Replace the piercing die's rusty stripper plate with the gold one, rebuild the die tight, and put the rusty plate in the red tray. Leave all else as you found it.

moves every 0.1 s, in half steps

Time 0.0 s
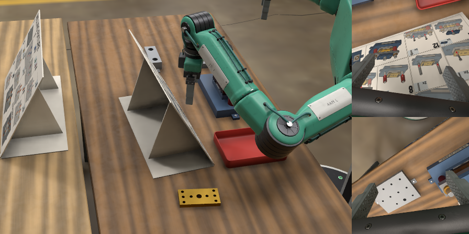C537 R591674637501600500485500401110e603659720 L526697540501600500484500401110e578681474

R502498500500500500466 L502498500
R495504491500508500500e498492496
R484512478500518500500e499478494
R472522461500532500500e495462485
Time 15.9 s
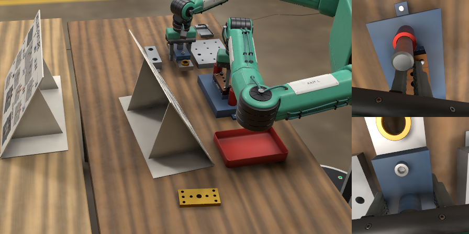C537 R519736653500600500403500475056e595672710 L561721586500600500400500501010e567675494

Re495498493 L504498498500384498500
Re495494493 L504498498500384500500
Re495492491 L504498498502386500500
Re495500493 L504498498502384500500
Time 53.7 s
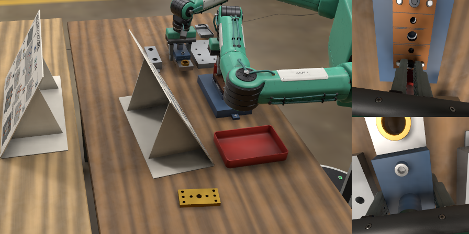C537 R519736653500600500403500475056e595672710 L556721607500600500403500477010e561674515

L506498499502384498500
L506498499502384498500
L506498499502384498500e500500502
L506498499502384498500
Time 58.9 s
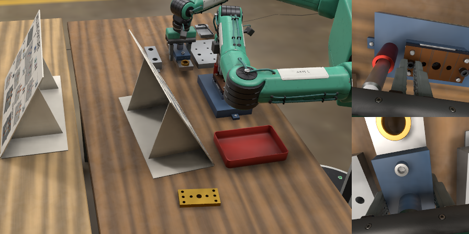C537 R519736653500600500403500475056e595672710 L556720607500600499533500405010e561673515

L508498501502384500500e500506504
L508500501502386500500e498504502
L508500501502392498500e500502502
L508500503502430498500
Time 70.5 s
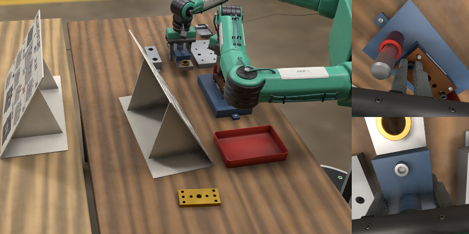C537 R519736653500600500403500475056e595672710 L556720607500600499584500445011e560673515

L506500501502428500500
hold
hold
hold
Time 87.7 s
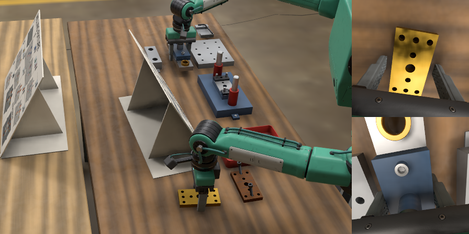C537 R519736653500600500403500475056e595672710 L532739471500600500491500600073e620677440

L504498502500500500460
L504496502500500500460
L504496502500500502490
L504496500500500502490
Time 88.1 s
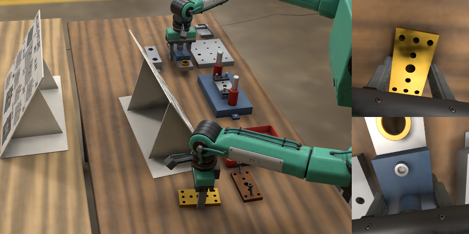C537 R519736653500600500403500475056e594672710 L532739471500600500491500600056e620677440

L504494500500500500490
L504476500
L504456500
L504436500
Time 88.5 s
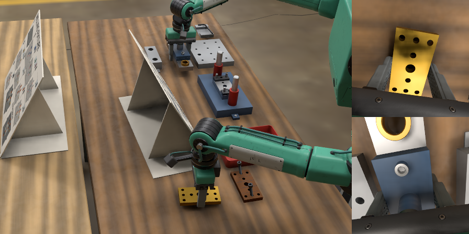C537 R519736652500600500403500475056e595672710 L532736471500600500491500600056e620677440

L504428502
L504432502
L504444502
L504466500
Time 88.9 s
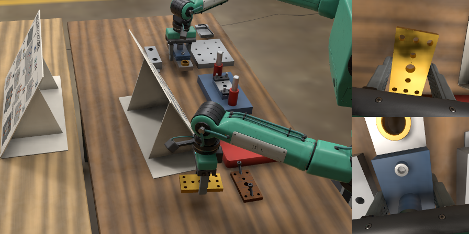C537 R519736653500600500403500475056e595672710 L532724471500600500491500600056e620675440

L504484500
hold
hold
L518490518500490502500
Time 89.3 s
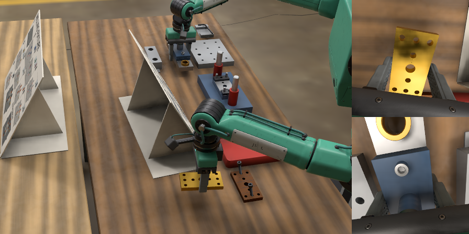C537 R519736653500600500403500475056e595672710 L532723471500600500491500600056e620675440

L534488538500480502500
L552486560500472500500
L561486571500468500500
L568484580500462500500
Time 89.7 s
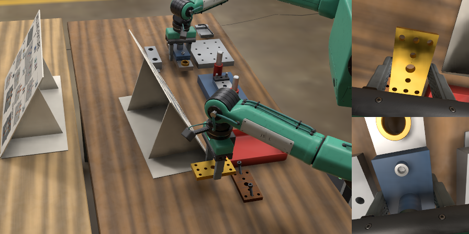C537 R519736653500600500403500475056e595672710 L542722484500600500469500595056e624675439

L568484583500460500500
L561484587502460500500
L549486590502460500500e471496509
L534486596502460500500e452496519
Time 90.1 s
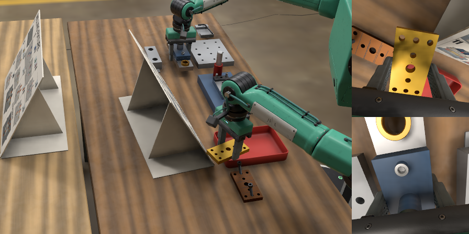C537 R519736653500600500403500475056e595672710 L553720502500600500443500582056e623675439

L520484601500460500500e433498529
L505484603500460498500e417504540
L495484606502460500500e408502551
L491486608502460500500e408502557
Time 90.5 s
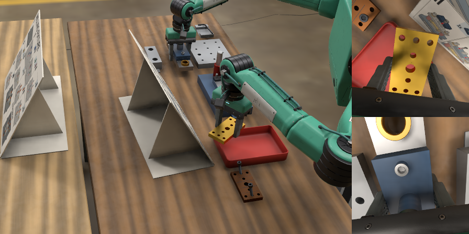C537 R519736653500600500403500475056e594672710 L553718523500600500422500562056e608675446

L489486607500460500500e407498563
L489486605500460500500
L489484605500460502500
L491484606502460502500
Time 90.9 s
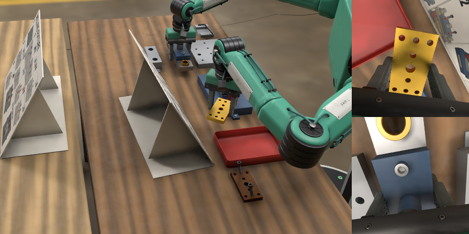C537 R519736653500600500403500475056e595672710 L549716545500600499407500537056e590674460

L491486606502460500500
L489486605502460500500e429492587
L489486605500460500500e432490591
L489484605500460502500e440490596
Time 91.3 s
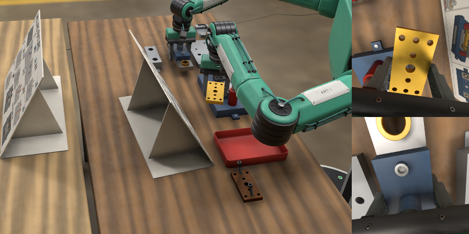C537 R519736653500600500403500475056e595672710 L546715568501600499400501508056e575673478

L491484606502460502500e445494599
Re497496494 L490484599502462500500e454492592
L493486590502466500500e463494589
L495488570502472500500e475492568
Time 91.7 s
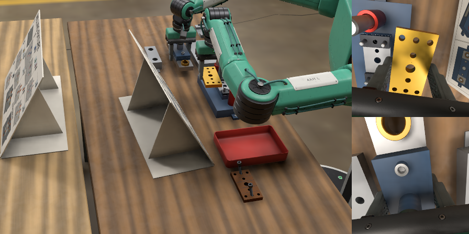C537 R519736653500600500403500475056e595671710 L544713586500600500401500485056e566671497

L497490550502480500500
L499492524500490500500
hold
hold
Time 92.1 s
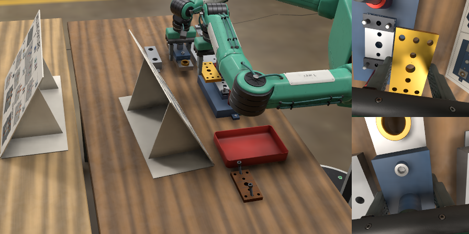C537 R519736653500600500403500475056e595672710 L543712593501600500403500475056e563670503

hold
hold
hold
L504494496
hold
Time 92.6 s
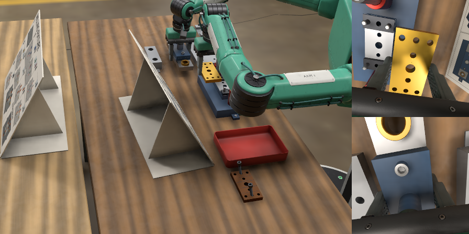C537 R519736653500600500403500475056e595672710 L543713593501600500403501476056e564670503

hold
hold
L524496502
L546498507
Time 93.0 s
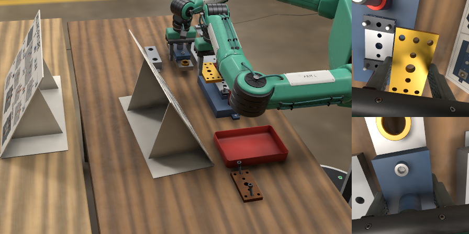C537 R519736653500600500403500475056e595672710 L544713593501600500403501475056e564670503

L563500513
L567500515
L559504512
L545508509
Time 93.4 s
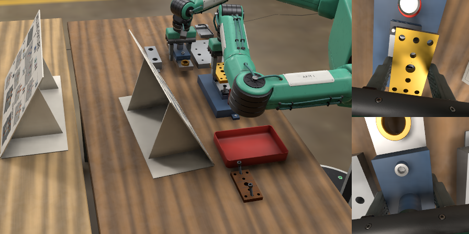C537 R519736653500600500403500475056e595672710 L556714596500600500403500476056e563671504

L528518503
L512524499
L504520498
L504512498
